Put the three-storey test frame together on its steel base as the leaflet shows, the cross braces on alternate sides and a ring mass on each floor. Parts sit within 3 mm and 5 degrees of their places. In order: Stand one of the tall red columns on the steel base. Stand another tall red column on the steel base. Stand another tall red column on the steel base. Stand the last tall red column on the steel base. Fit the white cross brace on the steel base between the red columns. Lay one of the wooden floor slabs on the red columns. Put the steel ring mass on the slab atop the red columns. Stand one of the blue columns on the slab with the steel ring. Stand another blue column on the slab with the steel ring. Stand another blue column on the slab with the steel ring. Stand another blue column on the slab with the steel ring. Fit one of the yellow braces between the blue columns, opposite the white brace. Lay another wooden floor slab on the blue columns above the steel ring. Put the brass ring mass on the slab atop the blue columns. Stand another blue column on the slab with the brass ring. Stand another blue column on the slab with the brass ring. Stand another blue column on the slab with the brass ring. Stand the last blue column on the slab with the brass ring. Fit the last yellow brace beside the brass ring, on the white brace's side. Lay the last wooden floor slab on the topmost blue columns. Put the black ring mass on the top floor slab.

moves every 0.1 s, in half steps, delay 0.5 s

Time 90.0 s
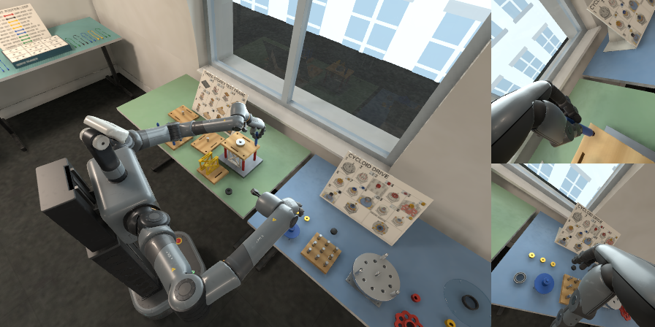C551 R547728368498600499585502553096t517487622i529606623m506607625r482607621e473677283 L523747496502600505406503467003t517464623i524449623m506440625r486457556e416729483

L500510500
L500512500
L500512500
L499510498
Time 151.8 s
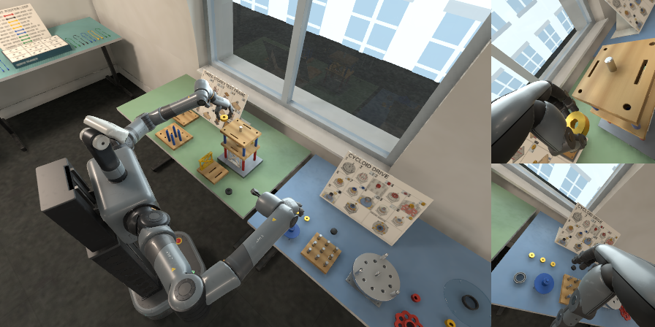C551 R547728368498600499585502553096t517487622i529606623m506607625r482607621e473677283 L476738524502600499406502467038t516482624i526428625m506428624r486457557e376729498

L548502451
L528522471
L509528490501500497500
L499518498
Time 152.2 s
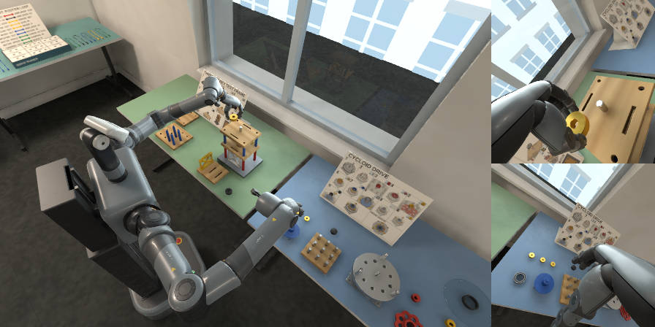C551 R547728368498600499585502553096t517487622i529606623m506607625r482607621e473677283 L492724508502600499406502467038t516482624i526428625m506428624r486457557e392723498

hold
hold
hold
hold
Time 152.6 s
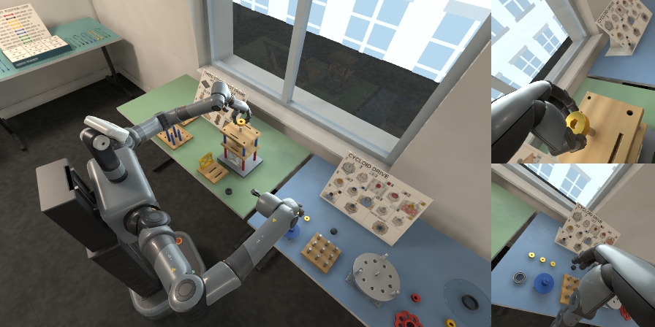C551 R547728368498600499585502553096t517487622i529606623m506607625r482607621e473677283 L501725500502600499406502467038t516482624i526428625m506428624r486457557e401722495

L497500497
L495502493
L498508494
L499514498
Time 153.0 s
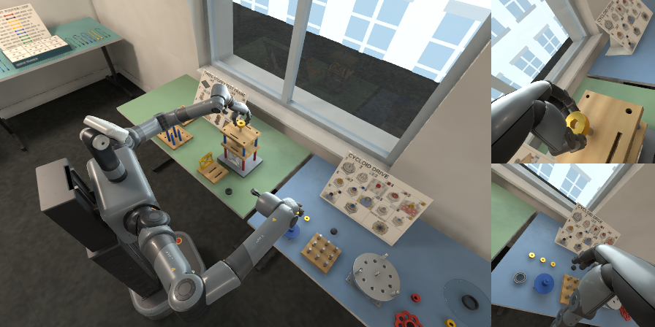C551 R547728368498600499585502553096t517487622i529606623m506607625r482607621e473677283 L501727500503600499406502467038t516482624i526428625m506428624r486457557e400723494

L500520500
L500526500
L501532497
L501532497
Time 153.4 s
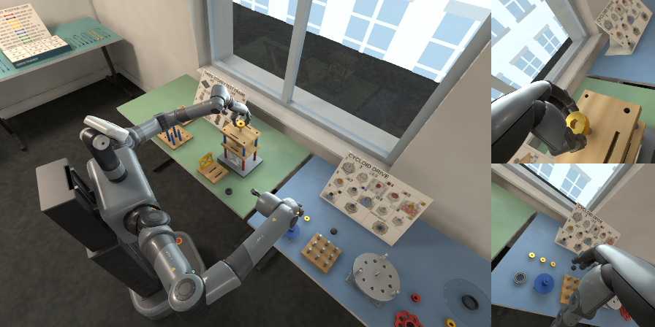C551 R547728368498600499585502553096t517487622i529606623m506607625r482607621e473677283 L500727499503600499406503467038t516482624i526428625m506428624r486457557e400724494

L500524500
L500514500
hold
hold
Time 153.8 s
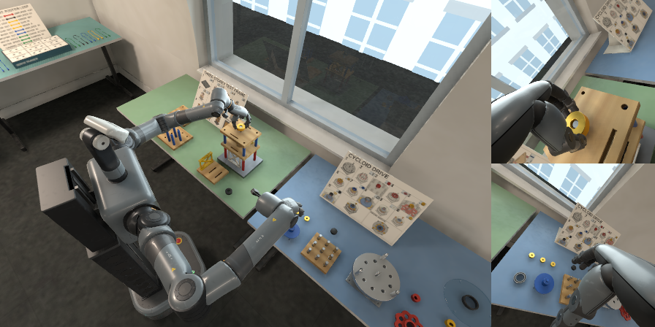C551 R547728368498600499585502553096t517487622i529606623m506607625r482607621e473677283 L501732499503600499406502467038t516482624i526428625m506428624r486457557e398726494

L500504500t504474494
hold
Lt503481496i499510498m500509497
L498502501t501493499i500503499m500503499
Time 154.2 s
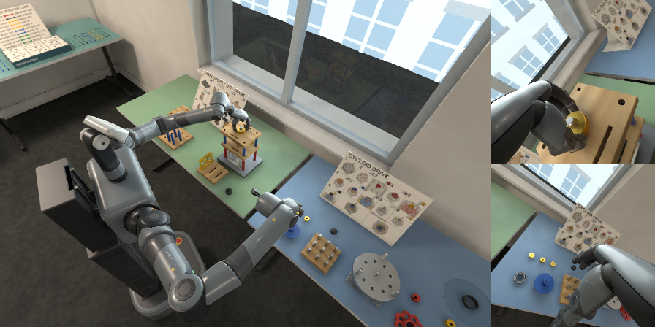C551 R547728368498600499585502553096t517487622i529606623m506607625r482607621e473677283 L501737499503600499406503467038t516482623i526428625m506428624r486457557e397729494

L498500501t500501500i500499500m500499500
Lt500501500i500499500m500499500
L500498500t500502500i500499500m500499500
Lt500502500i500498500m500498500
Lt500505500i501494500m500494500r500501502
Lt500510500i501489500m500488500r500501505
L500496500i501488500m500488500r500503506
L500480500r500502506
L500462500r500501505e508478505
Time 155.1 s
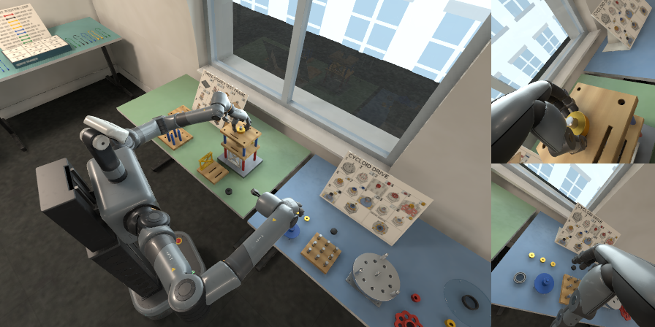C551 R547728368498600499585502553096t517487622i529606623m506607625r482607621e473677283 L501737499503600499406502467043t516485623i526426625m506426625r486457557e397729494

L494452500r500500504e507472508
L488452502
L492468501
hold
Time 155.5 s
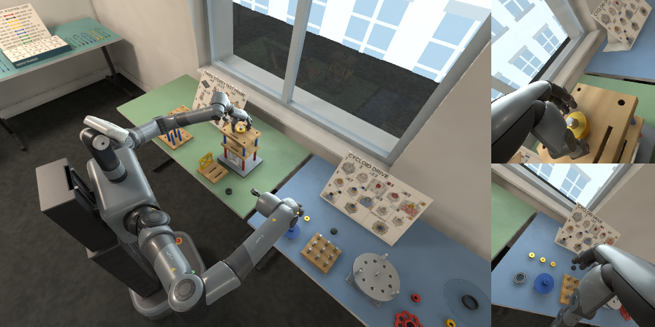C551 R547728368498600499585502553096t517487622i529606623m506607625r482607621e473677283 L501736499503600499406502467063t516493624i527414625m506414625r487459562e397728494

hold
hold
L475508513t501494500i499506500m500506500
L446516526t501488500i499511500m500511500
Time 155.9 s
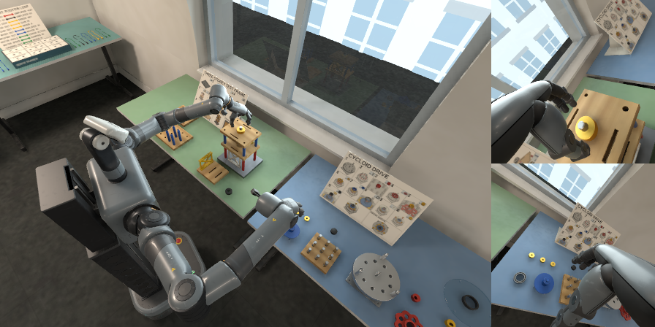C551 R547728368498600499585502553096t517487622i529606623m506607625r482607621e473677283 L499726499503600499406503467066t516495623i527412625m506412625r487460566e399724495

L422522532t500488500i499512500m500512500
L411524536499500503500t500489500i499511500m500512500
L405530538t500496500i500505500m500505500
L403532539t500498500i500504500m500504500
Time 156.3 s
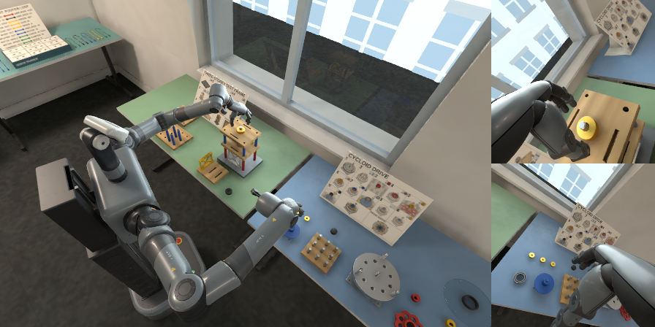C551 R547728368498600499585502553096t517487622i529606623m506607625r482607621e473677283 L499726499503600499406503467066t516495623i527412625m506412625r487460566e399723495

L404530541t500498500
L404526541t500501500i500501500m500501500
L403526539t500494499i500504499m500504499r500500499
L405528536t500498500i500501500m500501500r500500501
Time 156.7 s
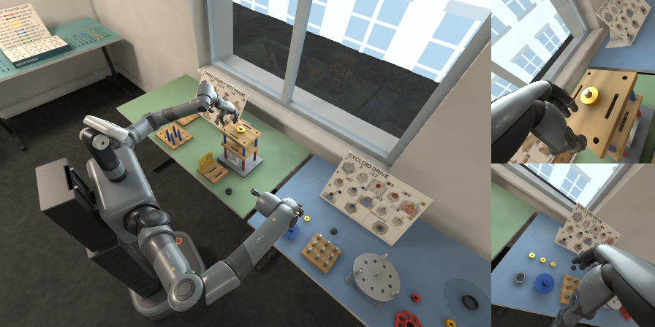C551 R547728368498600499585502553096t517487622i529606623m506607625r482607621e473677283 L481731507503600499406502467039t517482624i526426625m506426625r487460566e384728498

L407530538t500494499i500503499m500503499r500500499
L408530540t500500501i500498500m500498500r500500501
L406528540
L404526541i500498501
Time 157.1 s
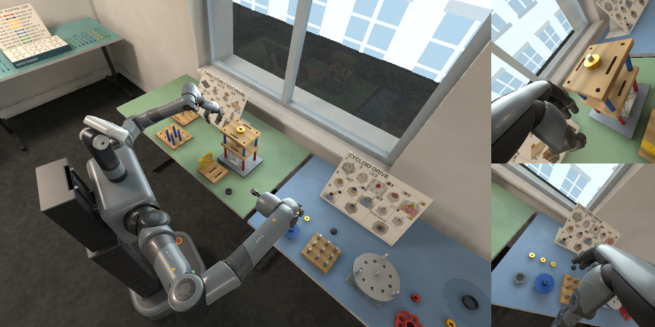C551 R547728368498600500585502553096t517487622i529606623m506607625r482607621e473677283 L460737515503600499406502467036t517481624i526428625m506428625r487460566e362731496

L405526543t500501500
L405526543
L405528543501502502500
L407530542
